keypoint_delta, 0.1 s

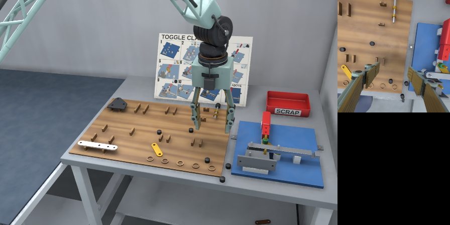R 115 640 874, 2 100 0, 95 -2 -31, 91. Base. Camera 744, -3 55 83, 100 6 0

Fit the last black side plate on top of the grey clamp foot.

R460504533498499502498501502 B500500500
